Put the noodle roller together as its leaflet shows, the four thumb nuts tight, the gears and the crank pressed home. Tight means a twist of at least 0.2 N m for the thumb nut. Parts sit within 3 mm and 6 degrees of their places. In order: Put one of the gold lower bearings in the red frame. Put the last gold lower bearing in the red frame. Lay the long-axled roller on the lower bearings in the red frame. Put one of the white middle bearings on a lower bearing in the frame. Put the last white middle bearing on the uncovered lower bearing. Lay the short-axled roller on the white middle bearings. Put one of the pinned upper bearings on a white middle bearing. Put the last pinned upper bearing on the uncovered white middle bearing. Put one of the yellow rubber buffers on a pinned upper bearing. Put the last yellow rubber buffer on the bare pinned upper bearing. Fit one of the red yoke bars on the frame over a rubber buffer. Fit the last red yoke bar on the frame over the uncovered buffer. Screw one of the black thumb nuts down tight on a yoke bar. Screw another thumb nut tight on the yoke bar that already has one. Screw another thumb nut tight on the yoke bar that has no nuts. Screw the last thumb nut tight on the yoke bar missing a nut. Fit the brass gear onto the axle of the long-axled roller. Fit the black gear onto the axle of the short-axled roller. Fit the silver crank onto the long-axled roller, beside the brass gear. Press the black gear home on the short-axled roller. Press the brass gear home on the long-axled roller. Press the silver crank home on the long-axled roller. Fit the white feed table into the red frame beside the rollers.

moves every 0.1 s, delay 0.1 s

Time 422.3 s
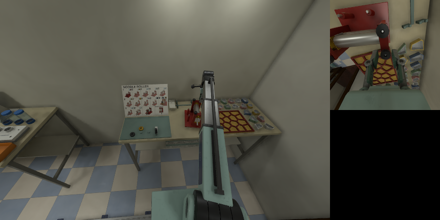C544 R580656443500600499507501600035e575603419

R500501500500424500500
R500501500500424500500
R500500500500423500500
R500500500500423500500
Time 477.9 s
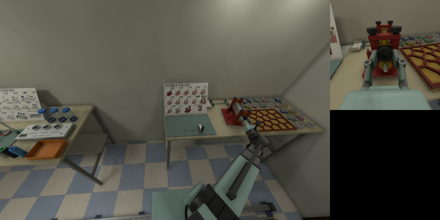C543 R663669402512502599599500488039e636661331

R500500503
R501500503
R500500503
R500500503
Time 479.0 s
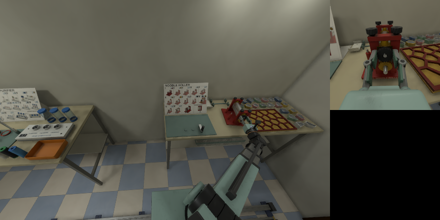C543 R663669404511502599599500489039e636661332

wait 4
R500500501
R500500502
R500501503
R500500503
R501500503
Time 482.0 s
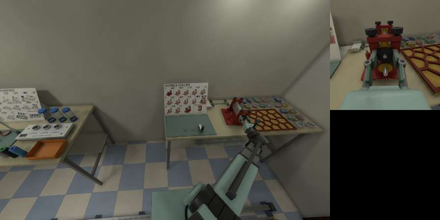C544 R665670403513502599599500487039e638662332

R500500504
R500500503
R500500502
R500500501
R499500499
R499500498
R499500497
R499500496
R500500496
R500500496
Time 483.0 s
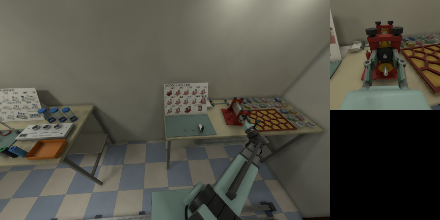C543 R663669405512502599599500488038e636661333

R500500497
hold
hold
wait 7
R500500499
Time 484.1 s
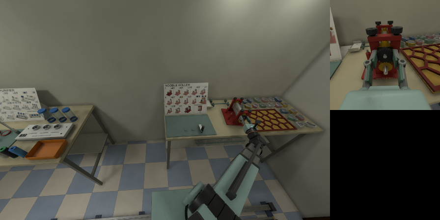C543 R663669404512502599599500488038e636661333

R500500500
hold
R500500501
R500500502
hold
hold
R500500502500500500515
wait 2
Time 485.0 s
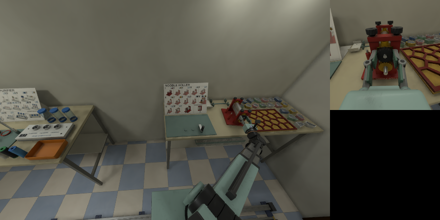C543 R663669405512502599599500488042e636661333

hold
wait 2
R500500496
R500500492
R499500487
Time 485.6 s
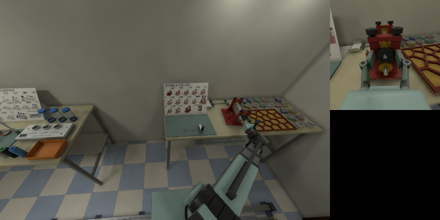C543 R663669405512502599599500488054e636661333

R497499483
R490497481496500500500
R480493481491499500500
R469488484484498500500
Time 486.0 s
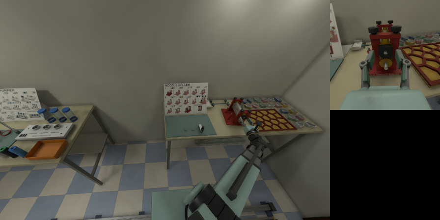C543 R662669399512503599599500488054e635660329

R461485489479498501503
R456485497476498501503
R455488504475498501497
R455489509474498501500
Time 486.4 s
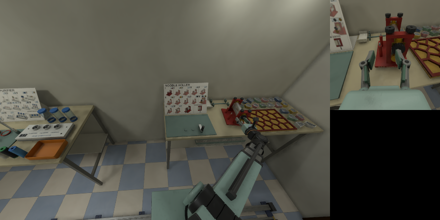C543 R648664397509528596600498492057e623644326

R456489512474498501492
R455488513474498501500
R455488514475498500500
R454489513475497500500
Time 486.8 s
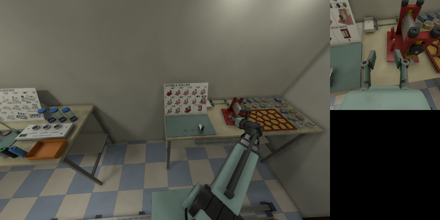C543 R635661400506550586600498494049e615633332

R454490512474497501497
R453492510474498501507
R453494509474498501500
R453499507474498501500
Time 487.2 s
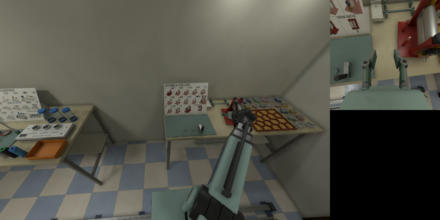C543 R621658404504572569600497498046e604620343

R454503505474498501497
R454507503474498501500
R453508502475498501505
R452508502474497501500
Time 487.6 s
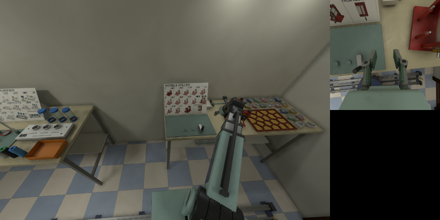C543 R604659406501590544600498501041e591611358

R451508502474497501500
R450510500475497501500
R451514497476498501500
R451524491477498501500
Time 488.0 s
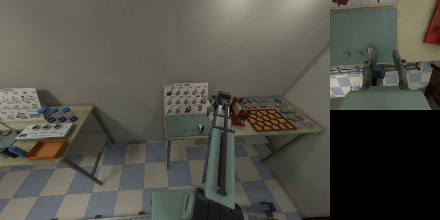C543 R589663406500598519600499504041e580610372

R455534488480498501500
R466545488486498501500
R480549492492499500500
R492543495
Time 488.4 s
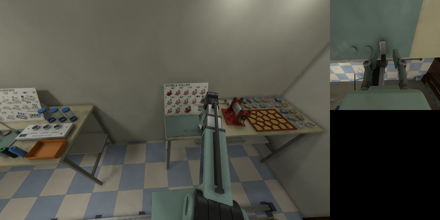C543 R577675402499600501600501506041e571619377

R497533498
R499521499
R500514500
R500508500
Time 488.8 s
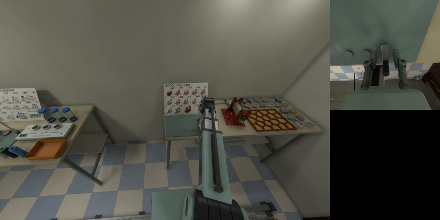C543 R576683402499600500600501506041e570626378

hold
hold
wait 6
R500503501
R500506502
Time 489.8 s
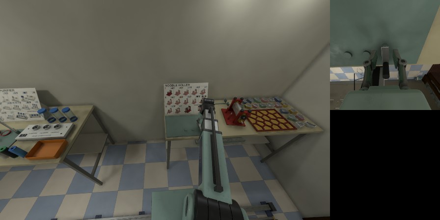C543 R577684402499600500600501506041e570627378

R501511502
R501515502
R501517502
R500517501
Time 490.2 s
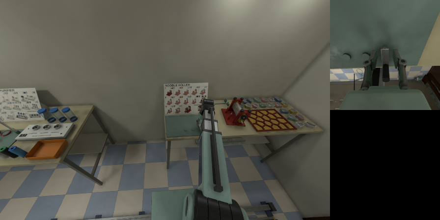C543 R577688402499600500600501506041e570630378

R499515501
R499511500
R500507500
R500504500
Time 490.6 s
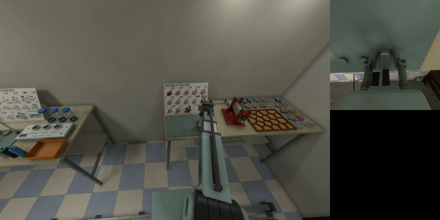C543 R577692403499600500600501506041e570633378

hold
hold
hold
R500500500500500500469
hold
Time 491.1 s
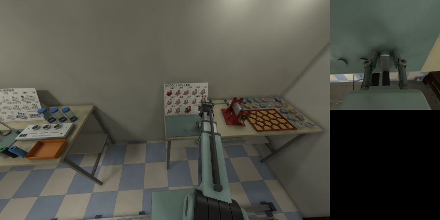C543 R577693403499600500600501506041e570634378

hold
hold
hold
hold
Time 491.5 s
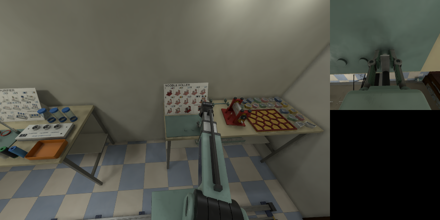C543 R577693403499600500600501506023e570634378

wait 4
R500495500
R500490500
R500482500
R500475500
R503466501502500500500
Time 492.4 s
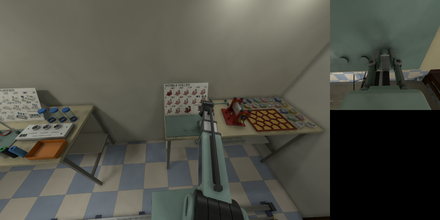C543 R577690403499600500600501506023e570632378

R507459501504500500500
R517453503510501500500
R527451504515502500500
R535456504520502500500
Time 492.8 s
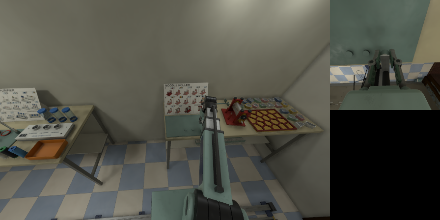C543 R579677403499600506600500506023e571622377

R541463503523502499500
R544474500524502499500
R547482498525503499500
R548488497524503499500
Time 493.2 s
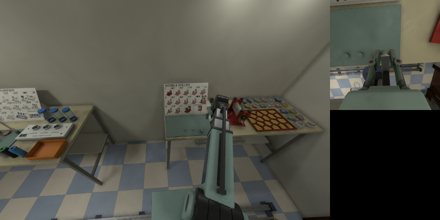C543 R594665404500595532600499503023e583614362

R548491498525503498500
R548492498525503498500
R548493497525503498500
R548493496524502499500
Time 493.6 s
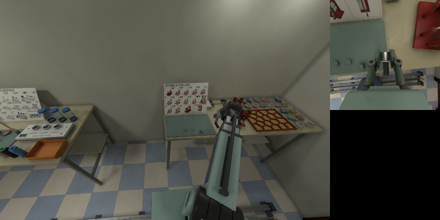C543 R609663403502583556600497500023e594617350

R548495495524502499500
R546500491524502499500
R545507486525503499500
R544512482525503499500
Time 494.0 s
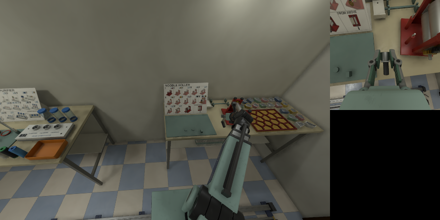C543 R621662402504568573600497498023e602622342

R544514481525503499500
R544515481524503499500
R543516481524503499500
R543515480524504499500
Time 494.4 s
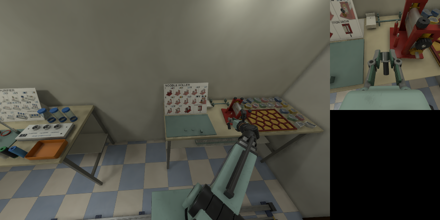C543 R635666396506546589600498494023e611635330

R543515480524504499500
R544518482524504499500
R545522485523503499500
R545525490521503498500
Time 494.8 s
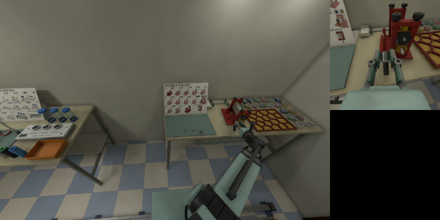C543 R650673390510518598599499490023e624655320

R542525496518502499500
R530518502512502499500
R518515506
R508511509
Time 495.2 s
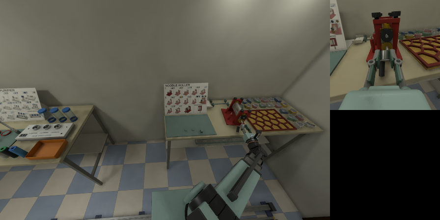C544 R662678387513501599599502487025e634669317

R504509509
hold
hold
R501507503
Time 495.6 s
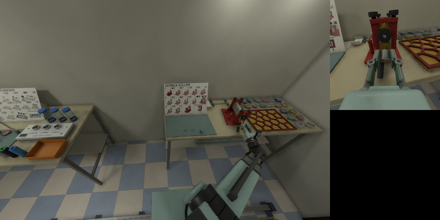C544 R663678388513500599599502487025e635670319

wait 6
R501506501
R501505501
R501504501
R501502500
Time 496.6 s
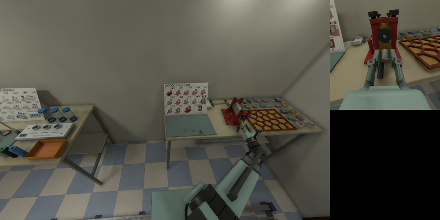C543 R661677391512500599599502488025e634668322

R501500500
R501498500
R500495498
R499493496
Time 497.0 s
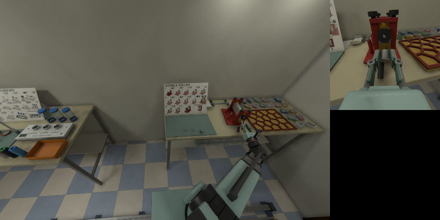C543 R661677391513502599599501487025e634668321

R498492495
R498491494
R498491494
R499493495
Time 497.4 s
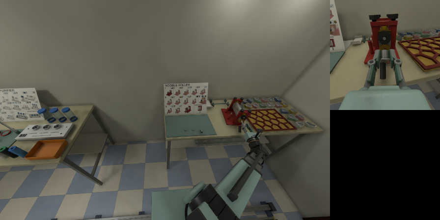C543 R661674389513502599599500487023e633665319

R499494496501499500500
R499496497
hold
hold
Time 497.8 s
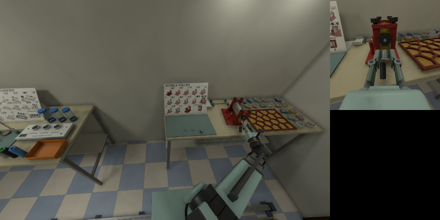C543 R661673388512502599599500488023e633664318

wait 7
R500499500498501500500
R501499500496501500500
R500499501493501499500
R500500501490500499500
